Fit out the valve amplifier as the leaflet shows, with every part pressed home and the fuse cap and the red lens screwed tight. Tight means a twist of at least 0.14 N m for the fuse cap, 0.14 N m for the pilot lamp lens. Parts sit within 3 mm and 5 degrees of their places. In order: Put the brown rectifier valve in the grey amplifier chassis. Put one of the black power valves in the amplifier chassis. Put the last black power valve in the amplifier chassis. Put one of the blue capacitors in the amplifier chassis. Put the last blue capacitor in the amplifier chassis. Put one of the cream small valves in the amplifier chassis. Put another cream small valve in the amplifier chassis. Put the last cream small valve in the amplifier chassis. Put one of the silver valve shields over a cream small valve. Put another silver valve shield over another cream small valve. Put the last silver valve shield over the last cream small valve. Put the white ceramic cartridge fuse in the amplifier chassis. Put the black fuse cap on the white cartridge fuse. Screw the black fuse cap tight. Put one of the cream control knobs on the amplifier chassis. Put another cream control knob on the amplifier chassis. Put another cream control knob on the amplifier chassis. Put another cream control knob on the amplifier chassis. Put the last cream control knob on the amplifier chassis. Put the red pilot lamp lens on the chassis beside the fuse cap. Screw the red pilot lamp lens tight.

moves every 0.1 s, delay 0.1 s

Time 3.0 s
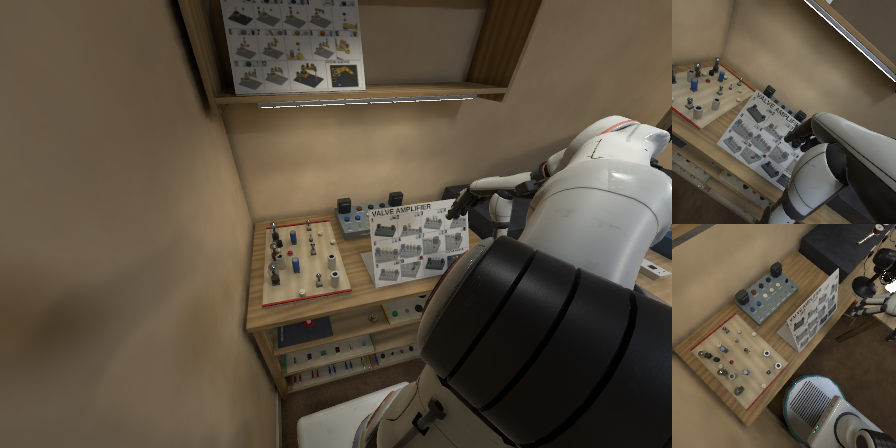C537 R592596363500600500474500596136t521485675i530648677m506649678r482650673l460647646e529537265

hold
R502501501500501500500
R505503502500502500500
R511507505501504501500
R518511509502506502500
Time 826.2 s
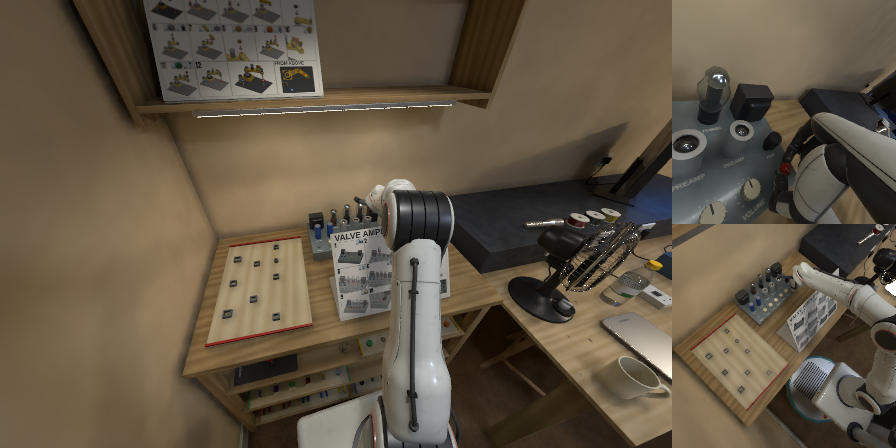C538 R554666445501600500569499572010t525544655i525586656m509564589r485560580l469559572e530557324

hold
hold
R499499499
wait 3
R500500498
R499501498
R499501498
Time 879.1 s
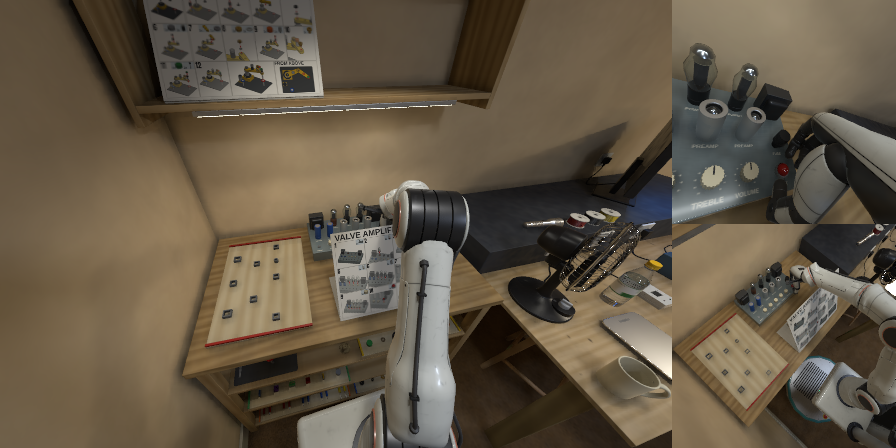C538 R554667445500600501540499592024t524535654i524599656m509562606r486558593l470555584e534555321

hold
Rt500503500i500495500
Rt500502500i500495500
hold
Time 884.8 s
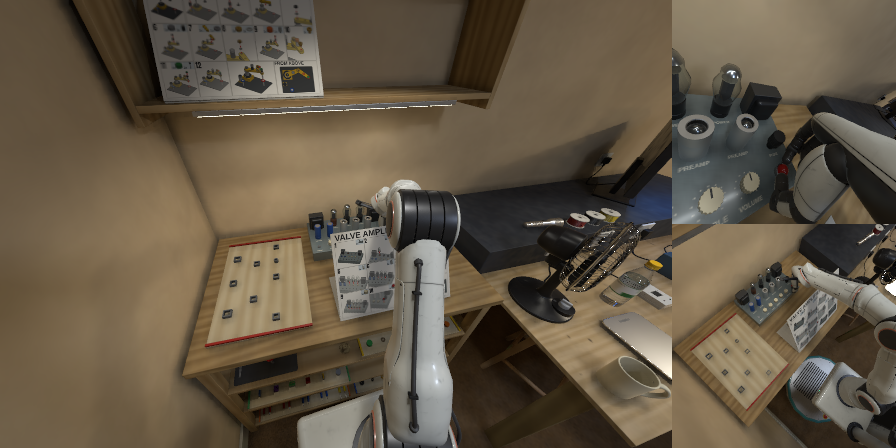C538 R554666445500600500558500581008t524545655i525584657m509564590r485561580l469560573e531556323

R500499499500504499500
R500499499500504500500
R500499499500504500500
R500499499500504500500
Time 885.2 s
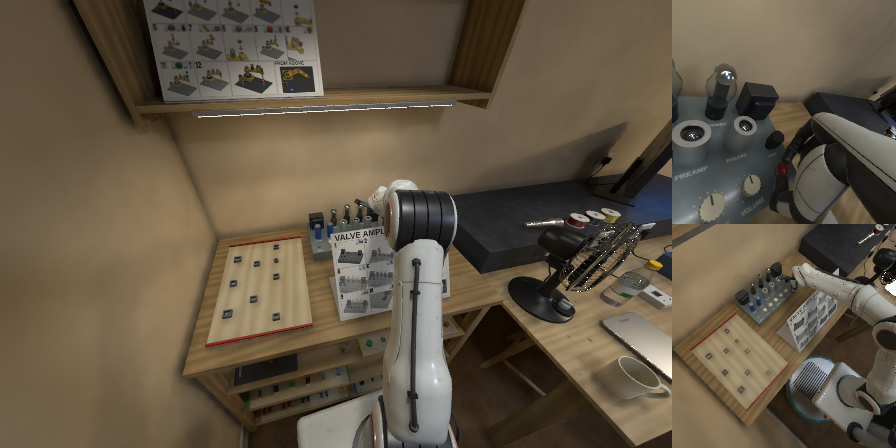C538 R554666445500600500564500577008t524545655i525584657m509564590r485561580l469560573e531556324

R500499499500504500500
R500499499500504500500
R500499499500503500500
R500499499500503500500
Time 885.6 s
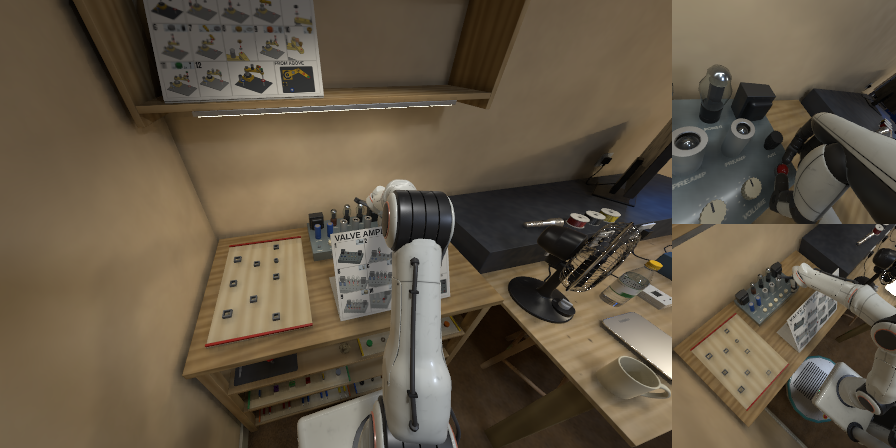C538 R554666445500600500568500573008t524545655i525584657m509564590r485561580l469560573e530557324

R500499499500504500500
R499499499500503500500
hold
hold
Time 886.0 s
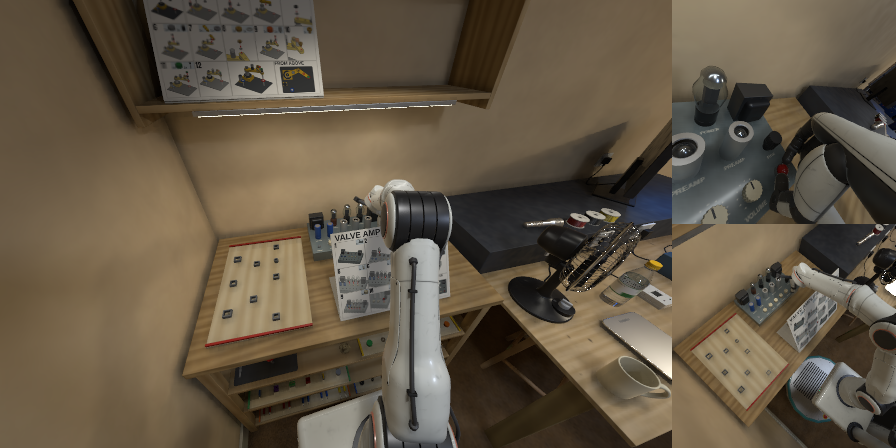C538 R554666445500600500572500569008t524545655i525584657m509564590r485561580l469560573e529557325

Rt501510496i502490495m500500499
Rt501500500i500499500m500499500
Rt500499500i500501500m500500501
Rt500498500i500502500m500500501
R500500499t500497500i500503500
Rt500496500i500503500
Rt500492500i499509500m500499505r500499502l501498503
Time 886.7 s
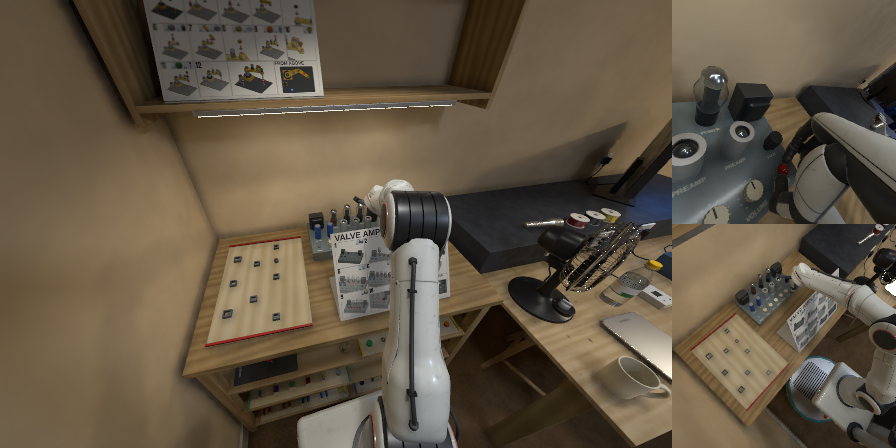C538 R554667445500600500572500570011t524543655i525586657m509564591r485561580l469560573e529557325

Rt499490501i498512499m500498509r501495505l500499505
Rt500494500m500498510r500497508l501497507
Rt500499499i499504499m500500508r500499505l501499503
Rm500500505r500500503l500500502
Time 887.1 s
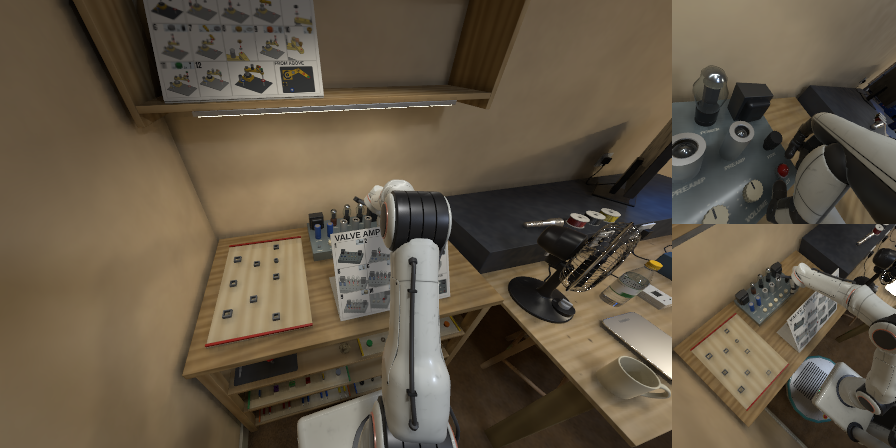C538 R554667445500600500572500569025t523533656i524598657m509562599r486557585l469558578e529557325

Rm500500503r500500503l500500502
Rm500500502
Rr500500503l501500502
Rr500500503l501500502
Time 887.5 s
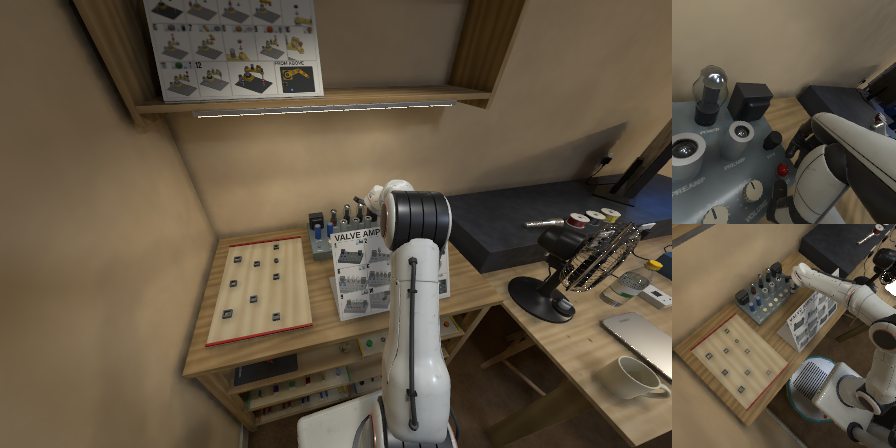C538 R554667445500600500572500569024t524535655i524599656m509562605r486557590l469557581e529557325

Rr500500503
Rl500499502
Rl500499501
Rl501499501
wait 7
R500499499500494500500
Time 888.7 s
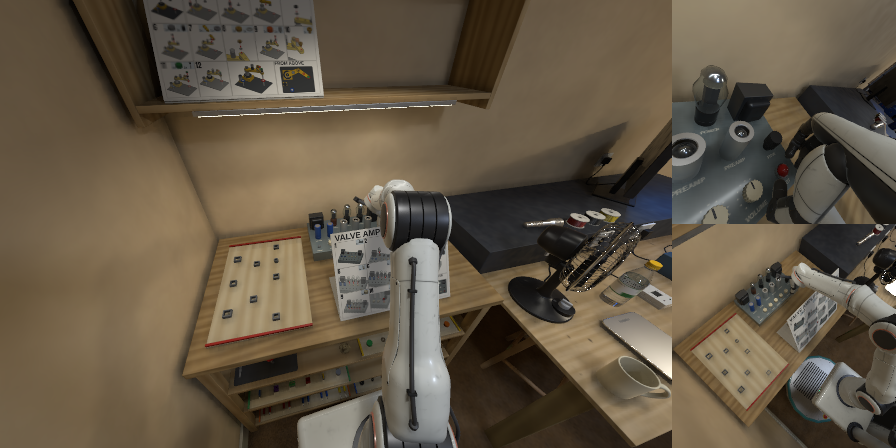C538 R554667445500600500572500569024t524535655i524599656m509562605r486557593l470556584e529557325

R500498499500487500500
R501498499501484500500
R501498500501483500500
R500499500500483500500
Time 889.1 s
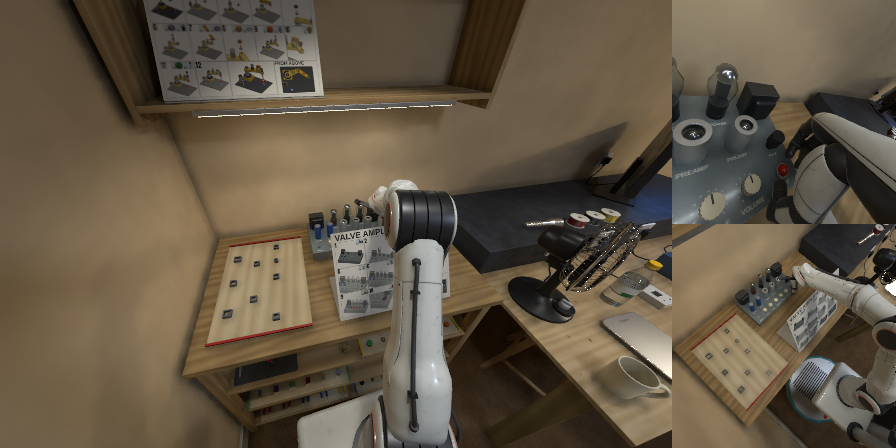C538 R554667445501600500560499580024t524535655i524599656m509562605r486557593l470556584e531556323

R500499500500484501500
R500499499501484501500
R501498499501484501500
R501498499500484501500
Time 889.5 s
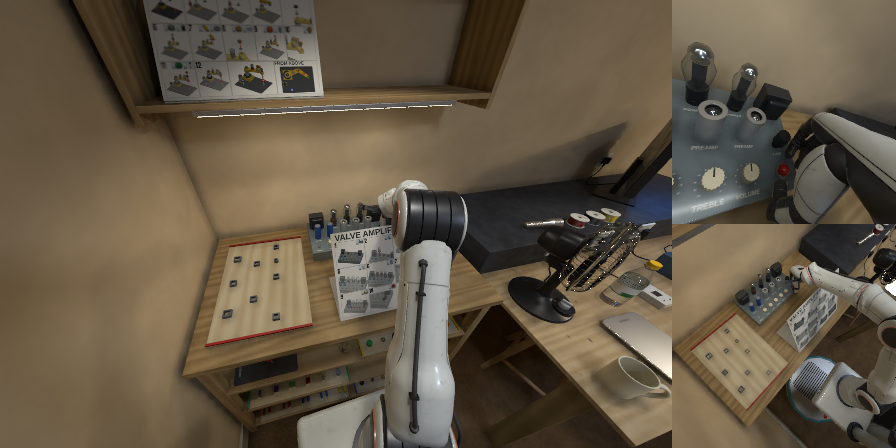C538 R554667445501600500539500592024t524535655i524599656m509562605r486557593l470556584e534555322

R500498500500484501500
R500498500501484501500
R500498500501485501500
R500498500501490501500
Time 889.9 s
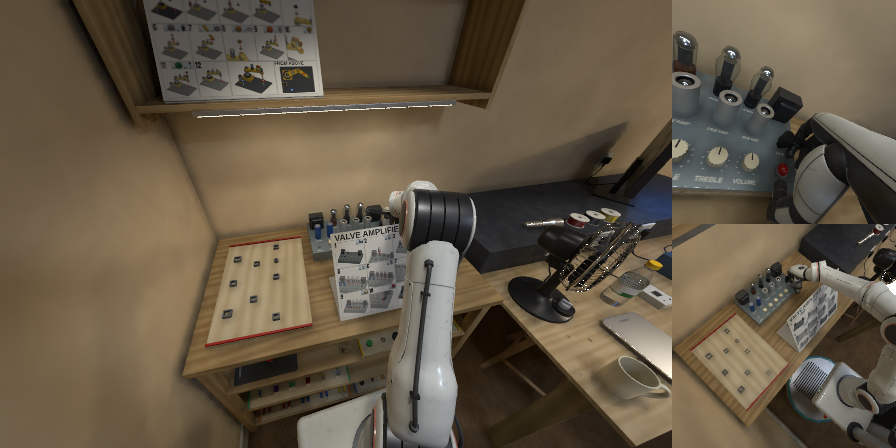C538 R554667445501600500515500599024t524535655i524599656m509562605r486557593l470556584e537555322

hold
hold
hold
Rt501506500i501495500
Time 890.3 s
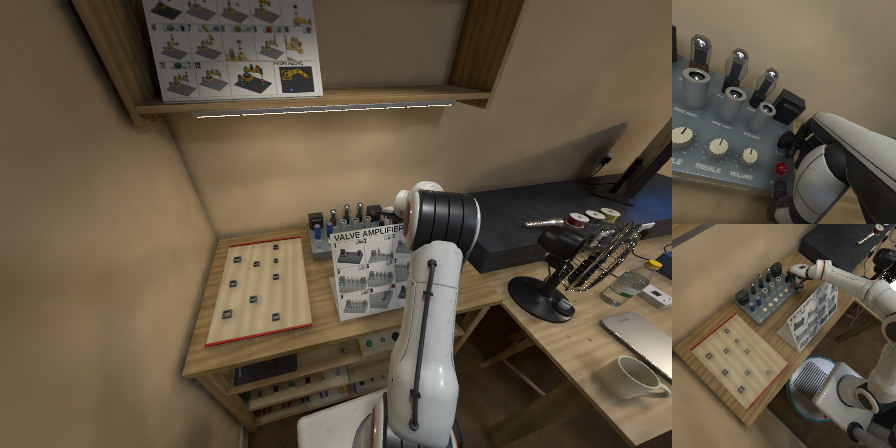C538 R555667445500600500507500600024t524535655i523599656m509562605r486557593l470556584e538556322

R498499499
Ri501495500
R498499499500500500500t500502500i500499500
R499499499
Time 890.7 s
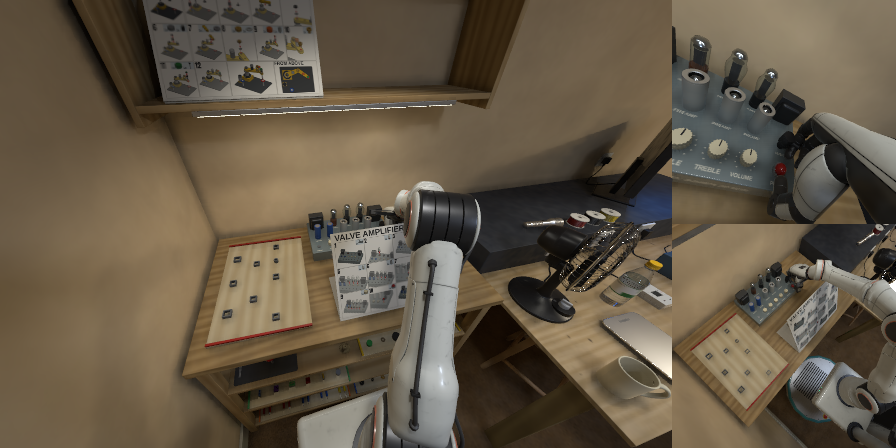C538 R555667445500600501508499600018t525540655i524596657m509562605r486557593l470556584e538556322

Rt500501500
Rt500502500
R499499499500500500500
Rt500502500
Rt500502500
hold
Rt500502500
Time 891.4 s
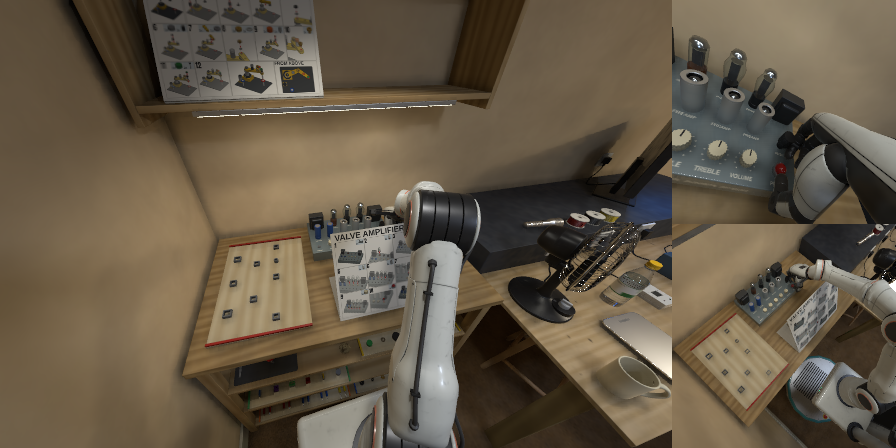C538 R555667445499600500508500600014t525544655i524596657m509562605r486557593l470556584e539556322

Rt500499499i501497499
Rt500505497i501491496m500500497r500501497l500500498
Rt501512494i503485493m500499495r500500496l500500496
Rt501517493i503482493r500500496l501501496
Rt501516493m500500495r500500496l501501496
R498498500t502517493i502490497m500500495r500500496l501501497
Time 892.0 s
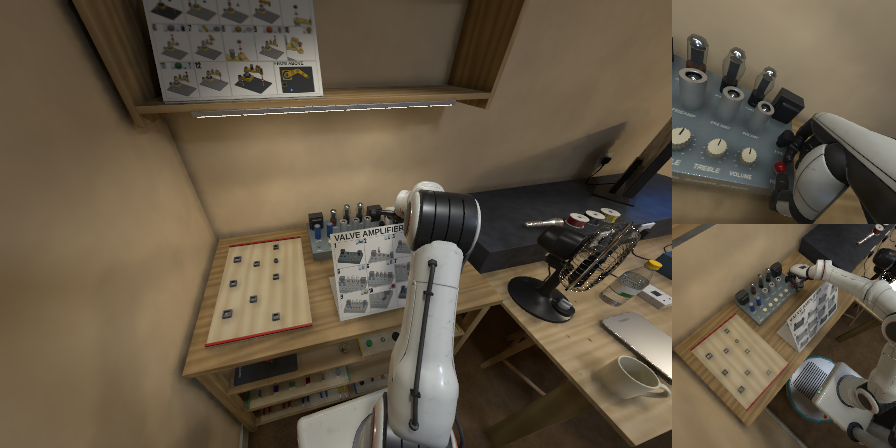C538 R556667445499600500509500600007t525545653i526585652m509561601r486557590l470556581e539556322

R499498500500500500500t502518493i501490497r500501496l500501497
R499499500t502518492m500500496r500501496l500501497
R499499500t502519492i502488496m500500496r500501496l500501497
R500500500t503519491m500500496r500501496l500501497
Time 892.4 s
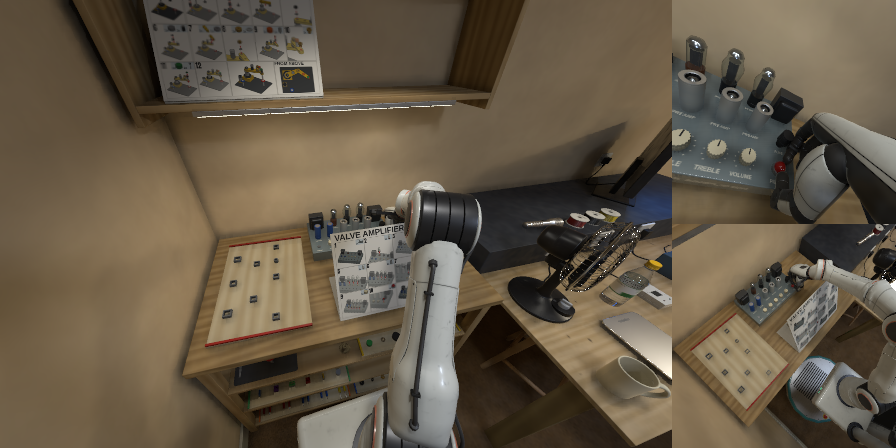C538 R558668445498600500509500600004t524547655i526584653m509561594r486558584l470558576e542557322

R500500499m500501497r499501497l500501497
R500500499500500500500
Rm500502498r499502498
hold
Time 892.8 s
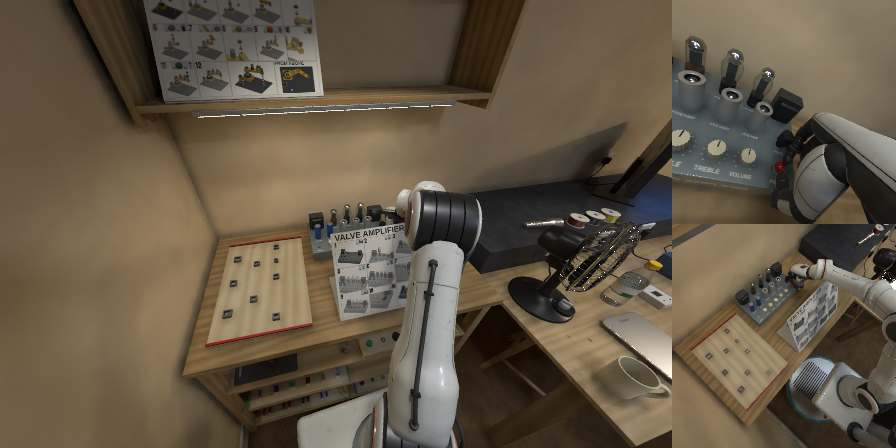C538 R556666445498600500510501600004t524547655i526584654m509562591r486559581l469559573e539556322

hold
R500499499
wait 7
R500499499500500500500
hold
Rt503521490i503485494r500501499
hold
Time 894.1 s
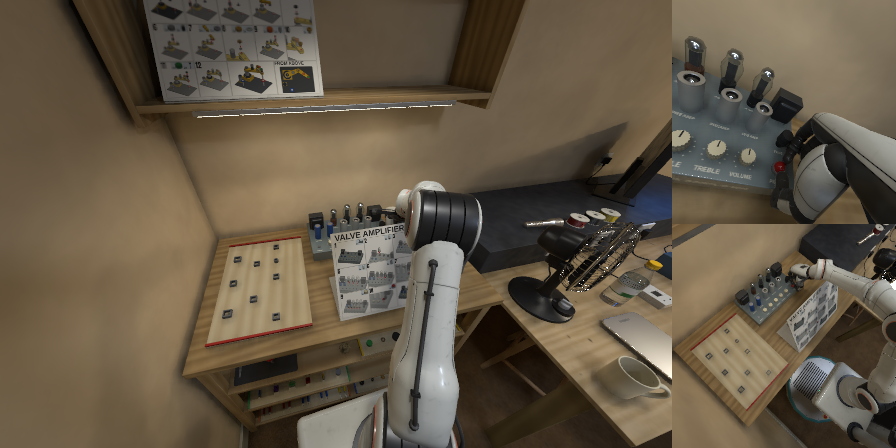C538 R556666445498600500510501599005t525548656i526584654m509564589r486561580l469559573e539556322

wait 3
R500500499501500500500
hold
R500500499500500500500
hold
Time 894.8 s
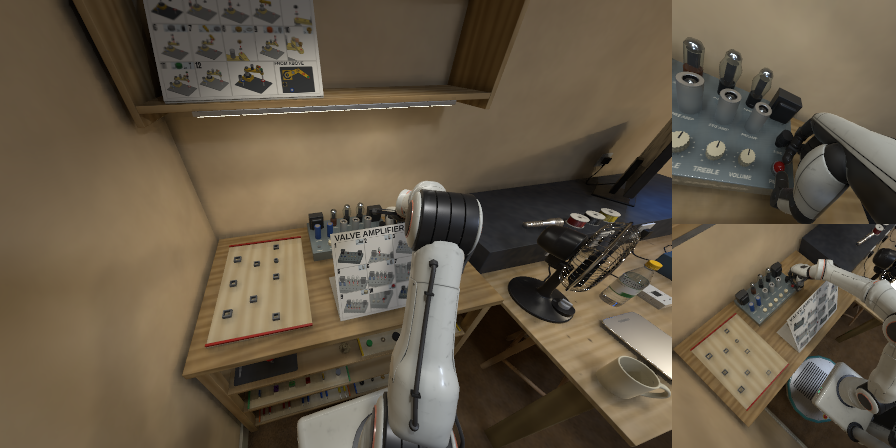C538 R556666445497600500511500599005t525548656i526584655m509564589r486561580l469559573e539556322

hold
hold
R500500499500501499500
R500500499500503499500
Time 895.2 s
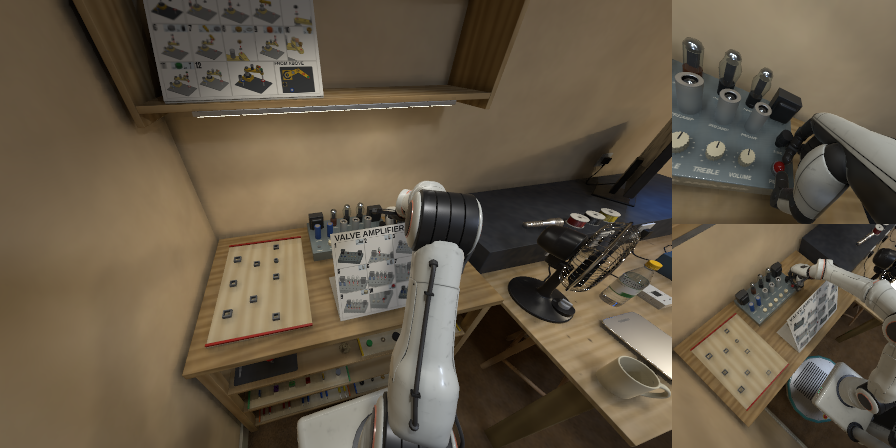C538 R556666445497600500511501599004t525548656i526584655m509564589r486561580l469559573e539556322

R499500499500504500500
R500500499500504500500
R500500499500503500500
R500500499500503500500
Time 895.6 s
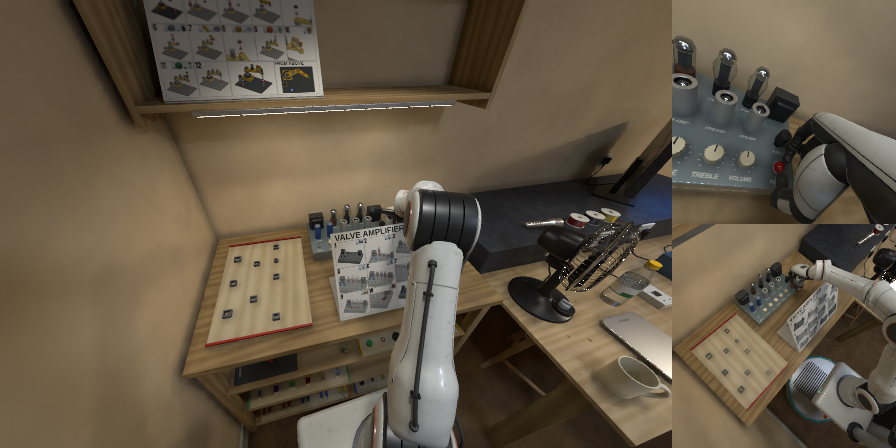C538 R556666445497600500517501599005t524548656i527584655m509564589r486561580l469559573e538555321

R500500499500504500500
R500500499500504499500
R500500499500504499500
R500500499499504500500
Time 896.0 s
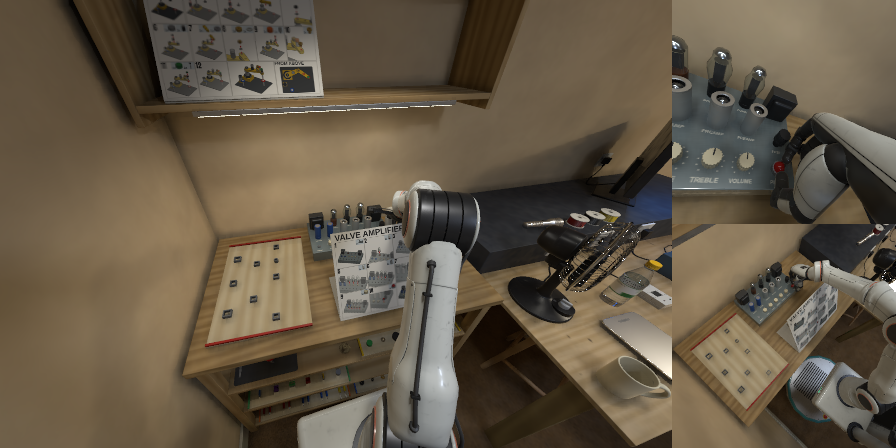C538 R556666445498600500522500598005t524548656i527584655m509564589r486561580l469559573e538555321

R500500500499504500500
R500500500500504500500
R500500499500504500500
R500500500500504500500
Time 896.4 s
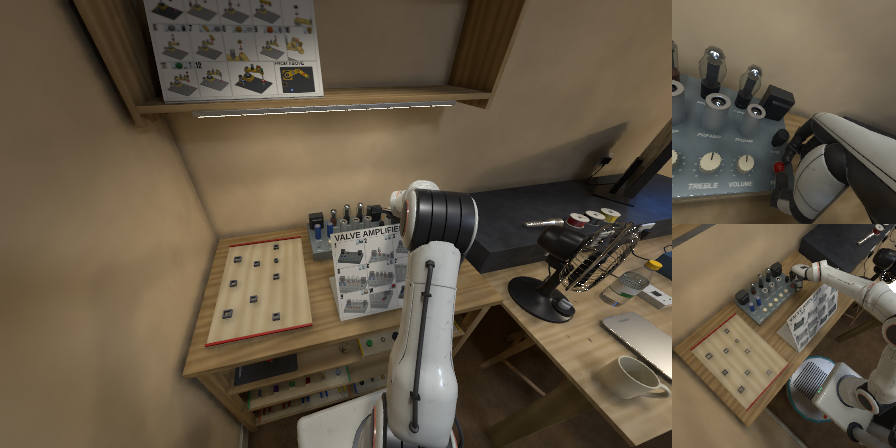C538 R556666445497600500528501596005t524548656i527584655m509564589r486561580l469559573e537555321

R500500500500504500500
R500500500500504500500
R500500500500504499500
R500500500500504499500
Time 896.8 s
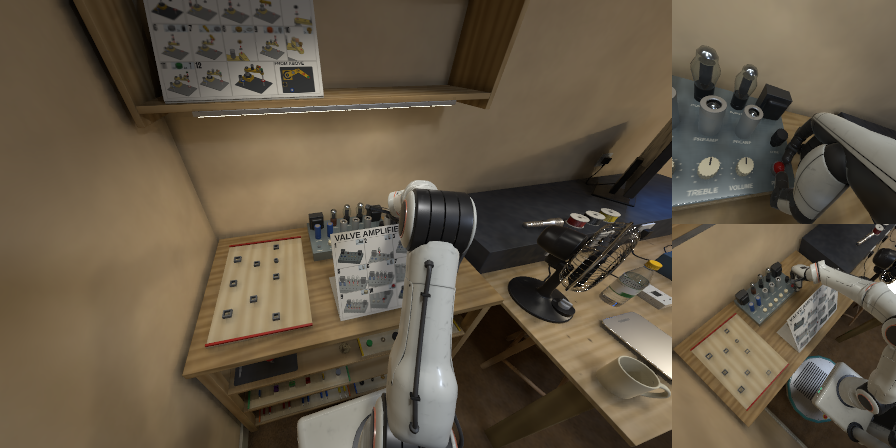C538 R558668444497600500533501595005t524548656i527583655m509564589r486561580l469559573e539556321

R500500500500503500500
R500500500499502500500
R500500500499502500500
R500500500500502500500
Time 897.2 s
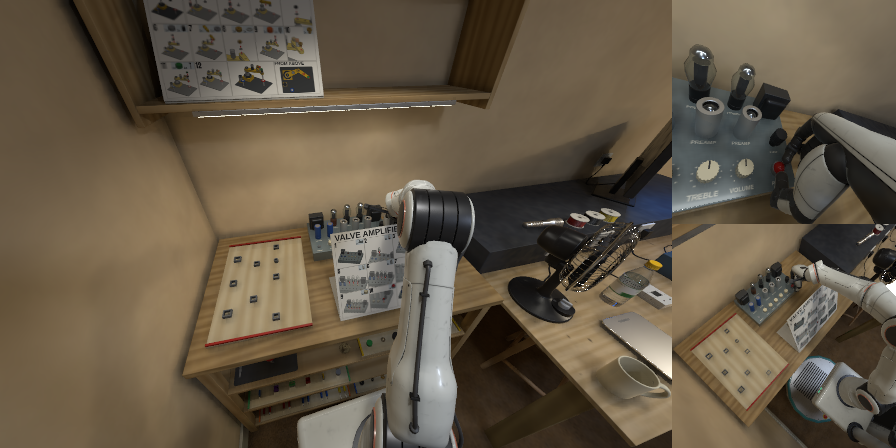C538 R556666444497600499537502593005t524548656i527583655m509564589r486561580l469559573e535555321

hold
R500500500500501500500
R500500500500502500500
hold
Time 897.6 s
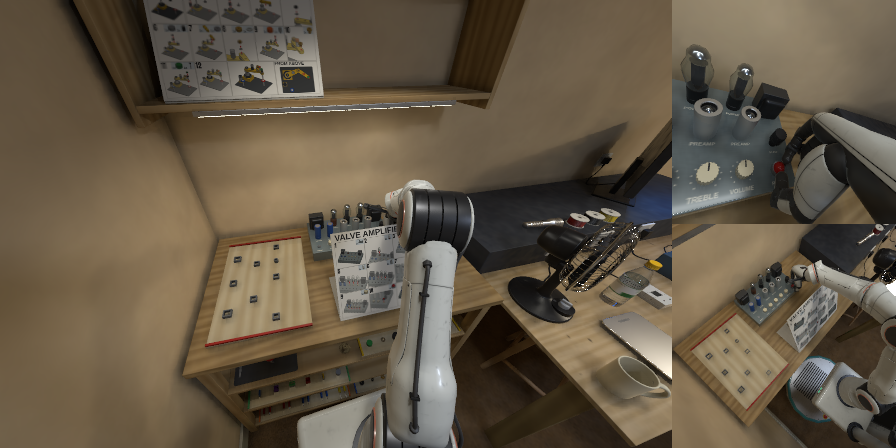C538 R556666444497600500539501592005t524548656i527583655m509564589r486561580l469559573e535555321

hold
R500500500500501500500
R500500500500502500500
hold
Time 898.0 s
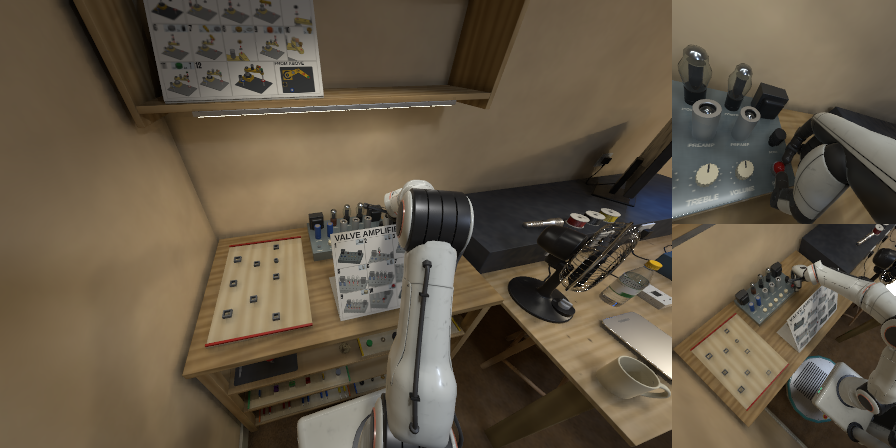C538 R556666444497600500540501592005t524548656i527583655m509564589r486561580l469559573e535555321

R500500500500502499500
hold
R500500500500502500500
hold
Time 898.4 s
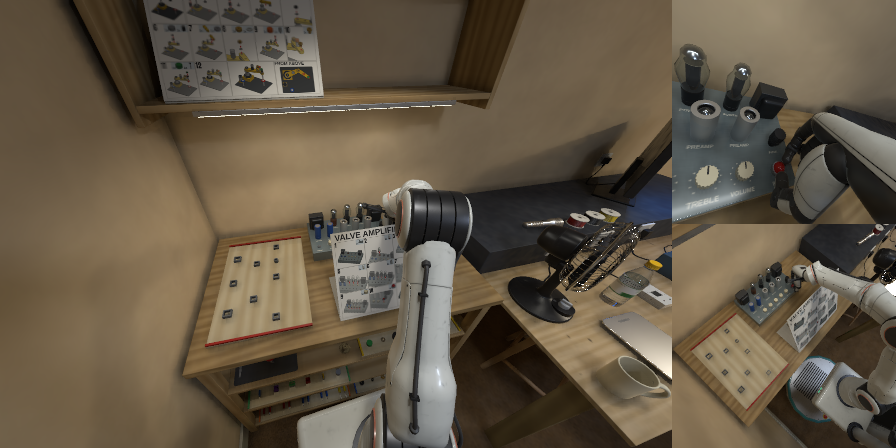C538 R556666444498600500542501591005t524548656i527583655m509564589r486561580l469559573e535555321

hold
R500500500500502500500
R500500500500503500500
R500500500500504500500
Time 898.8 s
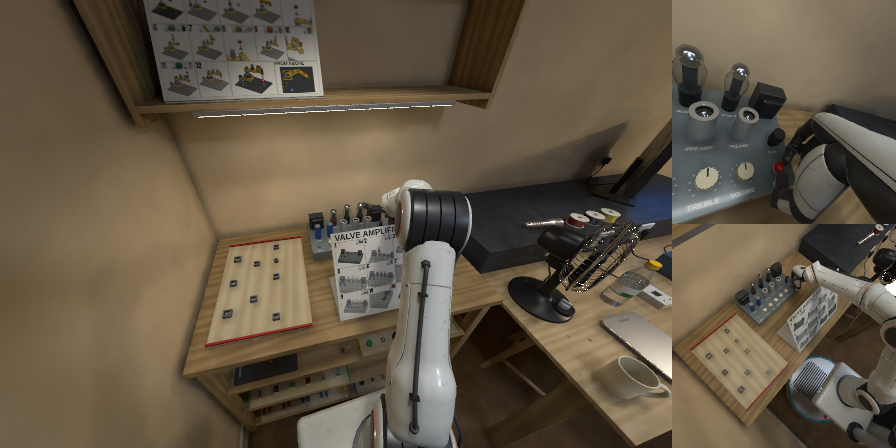C538 R556666444497600500544501590005t524548656i527583655m509564589r486561580l469559573e534555321

R500500500499504500500
hold
hold
Rt502517492i501489495
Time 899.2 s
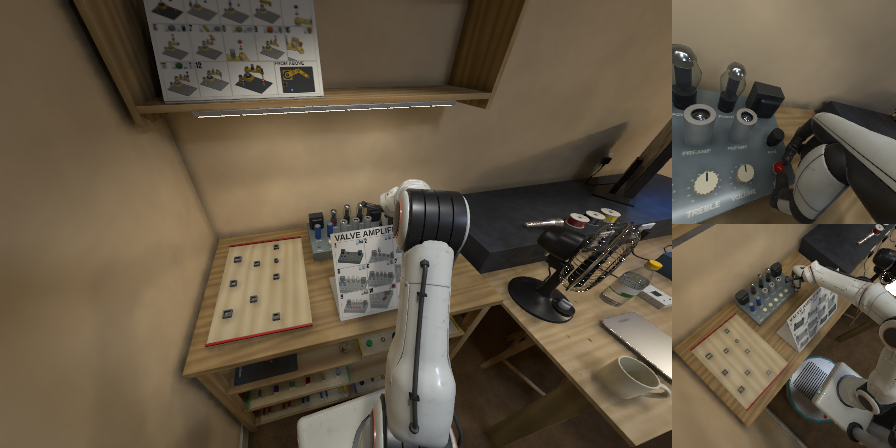C538 R556666444497600499548502588005t524548656i527583655m509564589r486561580l469559573e534555322

Rt501506497i500496498
Rt500499500i500501500
Rt500498500i501502500
Rt500498500i500503500
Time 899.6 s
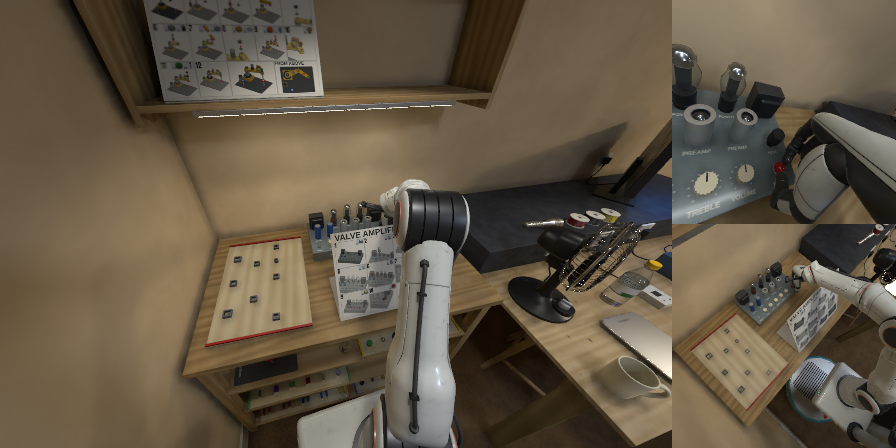C538 R556666444497600499548502588005t524547656i526583654m509564589r486561580l469559573e534555322

Rt500497500i500503500
Rt500493500i499506501m500499502r500499502l500499502
Rt500490499i498511501m500499508r500496504l501498505
Rt500490500i498511501m500499508r500497509l500498504
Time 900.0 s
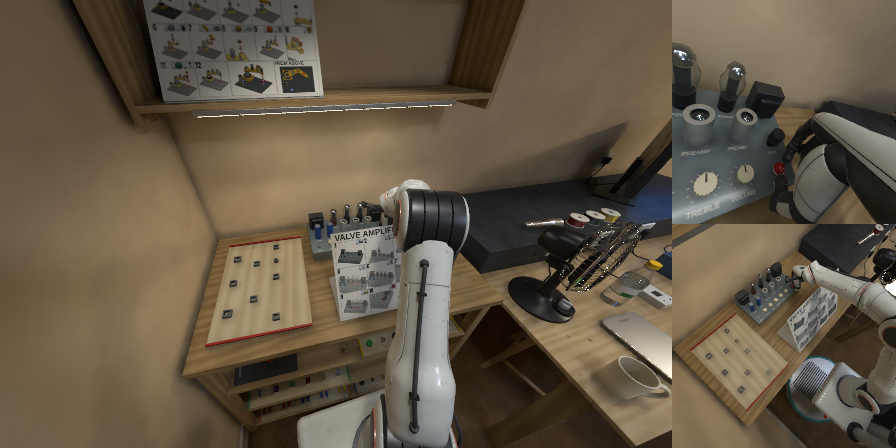C538 R556666444497600499548502588013t524541656i526589655m509563591r486560581l469558574e534555322

Rm500500509r500499506l501498508
Rt499498499m499500508r500500504
Rm499500507r500500503l501499505
Rt500501499r500500503l501500503
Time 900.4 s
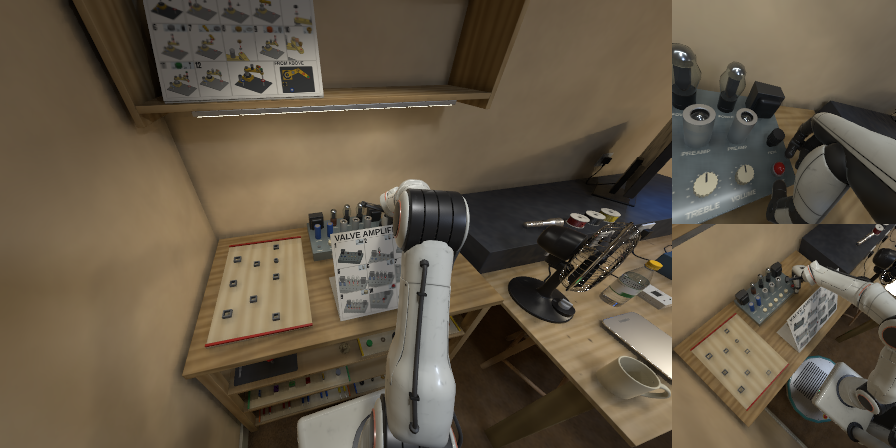C538 R556666444497600499548502588025t524534655i524598656m509562603r486557588l469556582e534555322

Rr500500503
Rr500500503
Rr500500503
Rr500500502
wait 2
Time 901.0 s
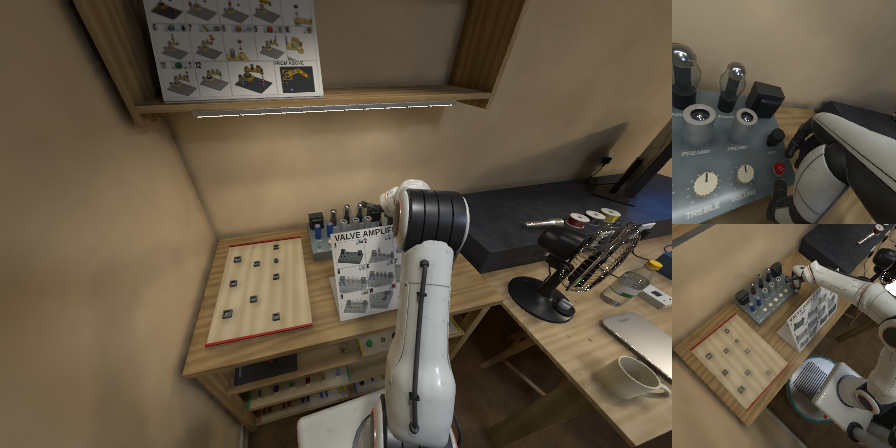C538 R556666444497600499548502588024t524535655i524598656m508562605r486557594l470556584e534555322

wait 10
R500498499501503500500
R500498499500506500500
R499499499500507500500
R500500499500507500500
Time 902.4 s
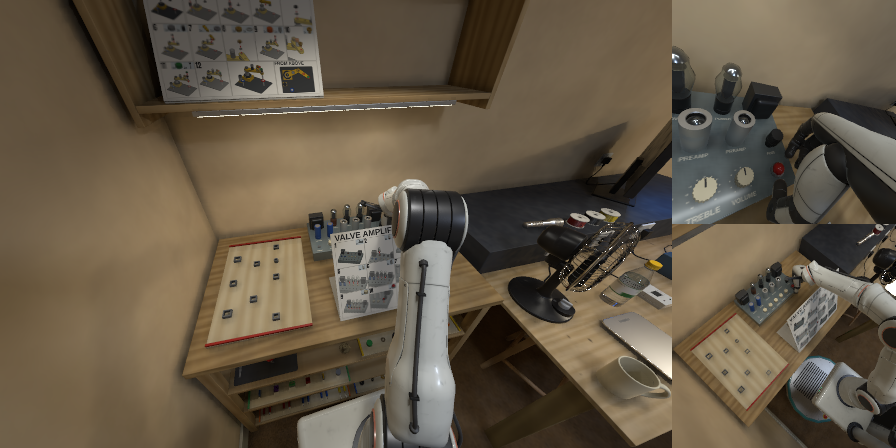C538 R556666444497600500552502586024t524535655i524598656m508562605r486557594l470556584e533555322

R500499498500506499500
R500499498500506499500
R499499499500507500500
R499499499499507500500
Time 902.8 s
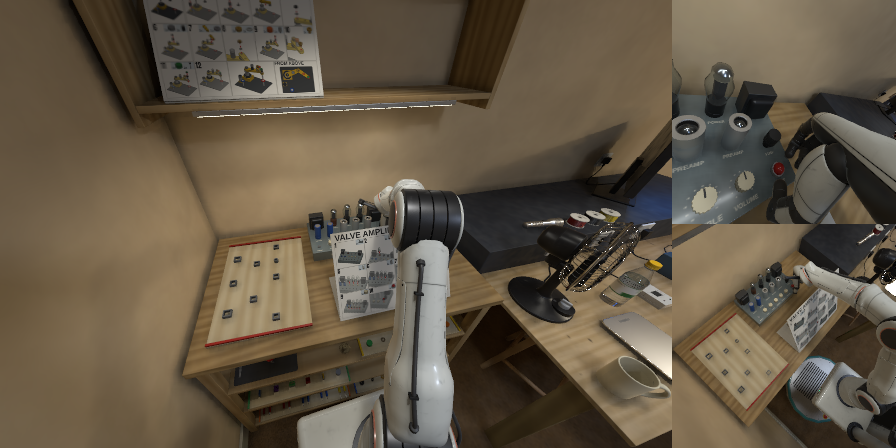C538 R556666444497600500561502579024t524535655i524598656m508562605r486557594l470556584e532555322

R500499499499506500500
R500500499500506500500
R500500499500507499500
R499499499500506499500
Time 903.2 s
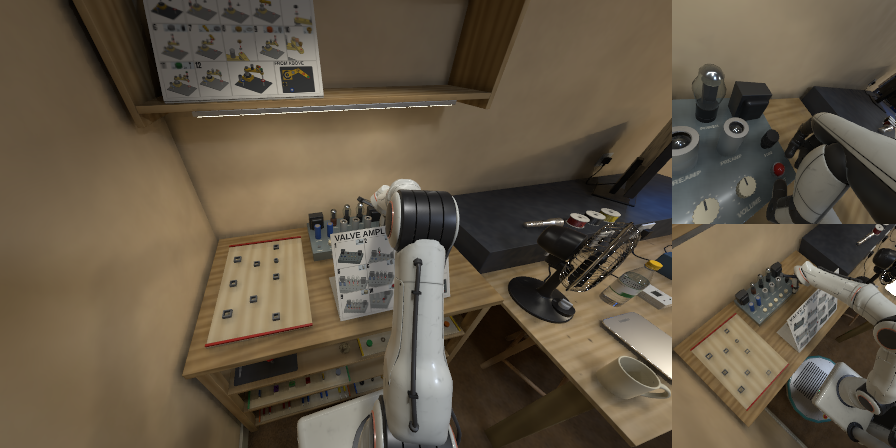C538 R556666444497600500569502573024t524535655i524598656m508562605r486557594l470556584e531556323

R499498499500504500500
hold
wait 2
Rt501506500i500496501
hold
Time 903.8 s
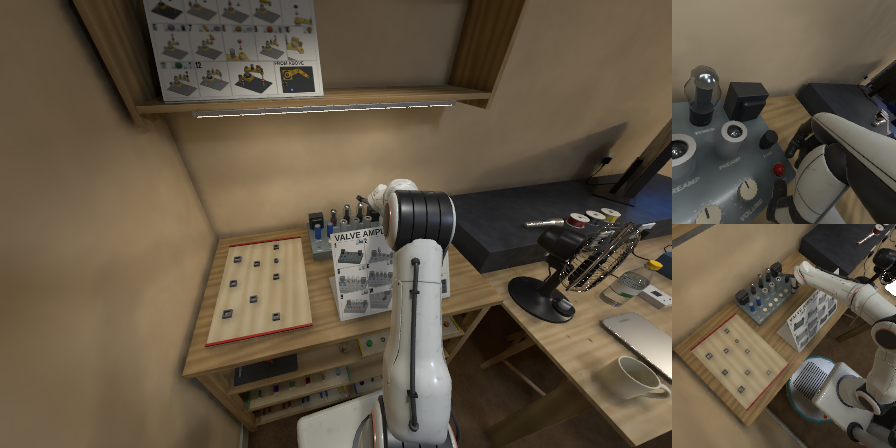C538 R556666444497600500572502569024t524535655i524598656m508562605r486557594l470556584e530557324

Ri500495500
Ri501495500
Rt500501500i501495500
Rt500501500i501495500
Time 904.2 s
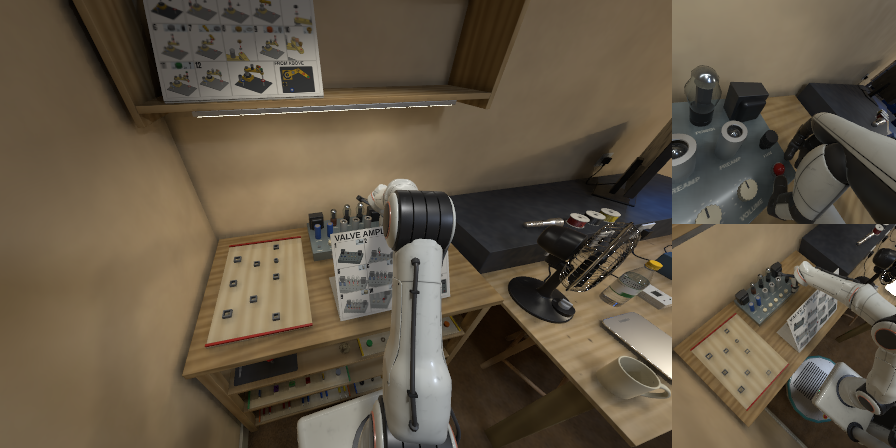C538 R556666444497600500572502569016t525541655i524593657m508562605r486557594l470556584e530557324

Rt500502500i500495500
Rt500503500i500495500
Rt500504500i500495500
Rt500504500i501494500
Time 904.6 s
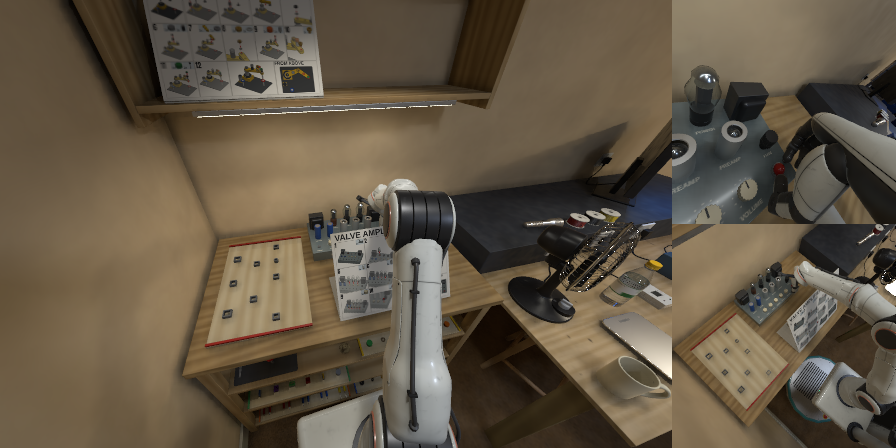C538 R556666444497600500572502569012t525542655i525588657m508562605r486557594l470556584e530557324

Rt500504500i501494500
Rt500504500i501494500
Rt500499499i500498499
R500500499t500506496i501492495m500500498r500500498l500500499
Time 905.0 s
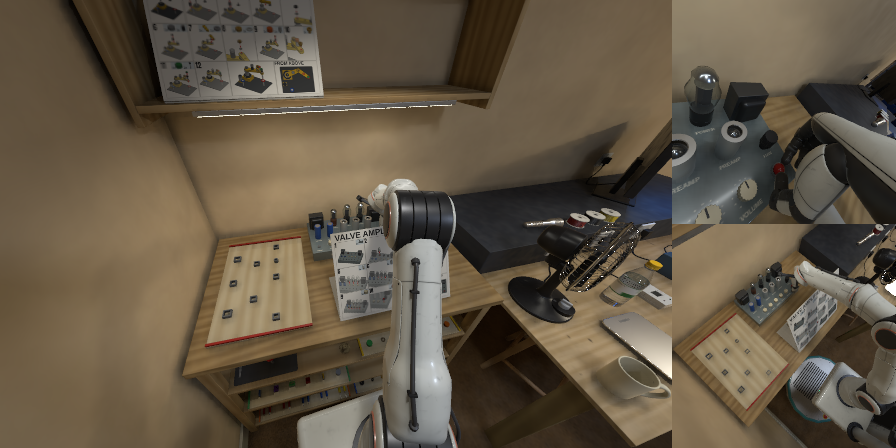C538 R556666444497600500572502569005t525546656i526583658m508562605r486557594l470556584e530557324

Rt501513493i502486491m501500495r500500496l500500496
Rt502519491i503481488r500500496l501500496
Ri504481489m500500495r500500496l501501496
Rt502520491i504480489m500500496r500500496l501501496
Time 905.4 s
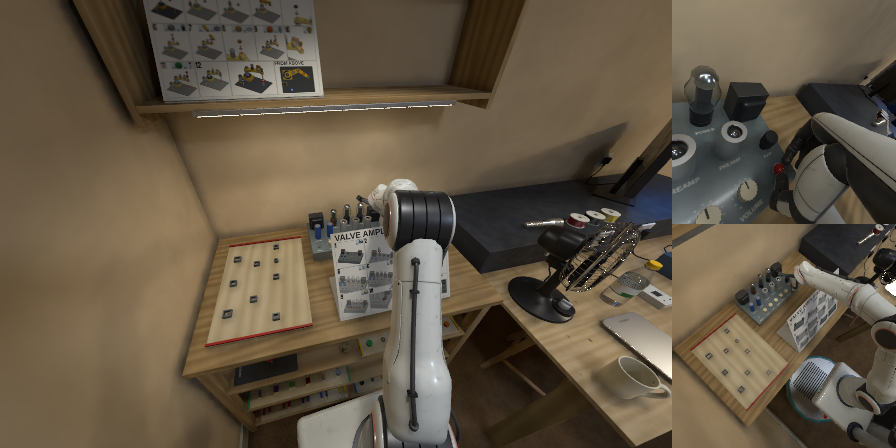C538 R556666444497600500572502569005t524546654i525582657m509562601r486557590l470556581e530557324

Rm500500496r500501496
Rm500500496r500501496l500501497
Rm500500496r500501496l500501497
Rm500500496r500501496l500501497
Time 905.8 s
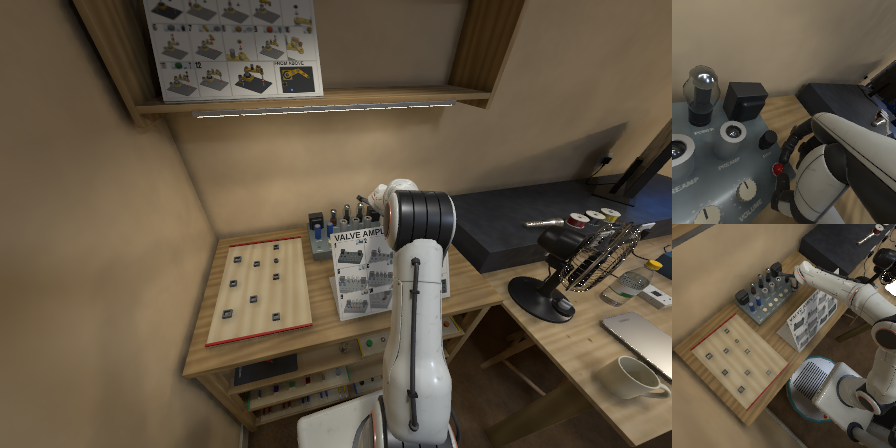C538 R556666444497600500572502569005t523546655i531582658m509562596r486558585l470557577e530557324

Rm500500496r499501496l500501497
R500499499
Rm500501497r499502498l500501498
hold
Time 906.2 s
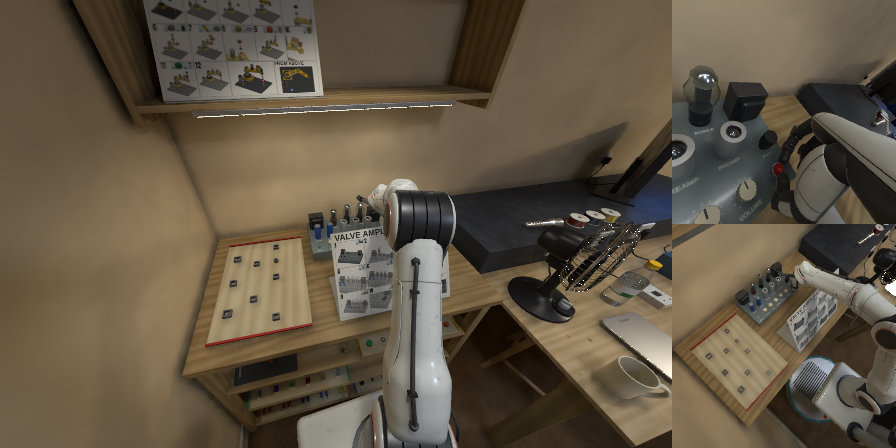C538 R556666444497600500572502569005t522546655i531582658m509562591r486559581l469558573e530557324

hold
hold
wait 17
R500499499500502500500
R500499499500504500500
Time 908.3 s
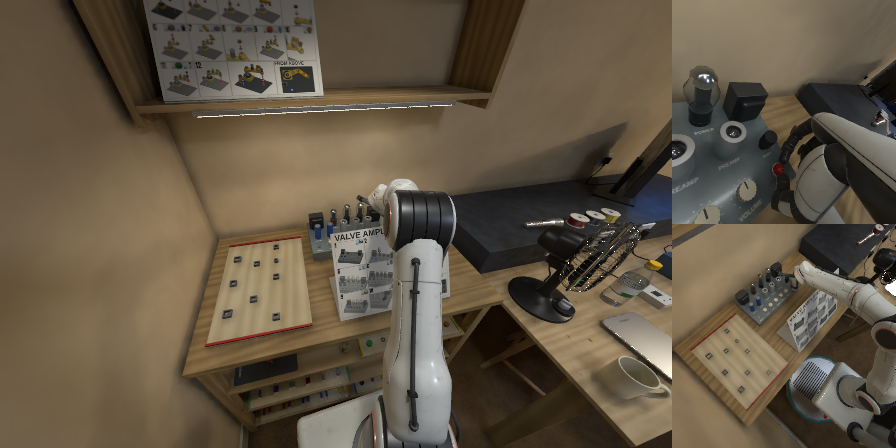C538 R556666444497600500572502569005t522546655i531582658m509563589r485560580l469559572e531557324

R499499499500504500500
R500499499500503500500
R500499499500504500500
R500499499500504500500
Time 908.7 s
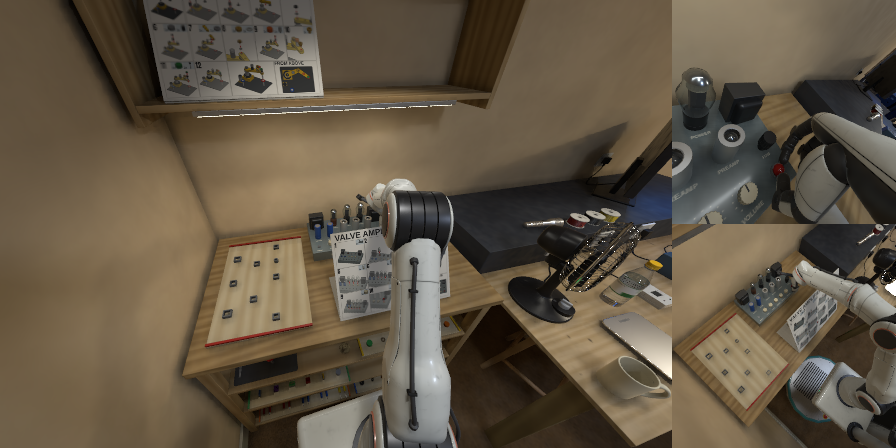C538 R556666444497600500577502564005t521546655i531582658m509563589r485560580l469559572e530557325

R500499499500504500500
R500499499499504500500
R500499499499503500500
R500499499500503500500
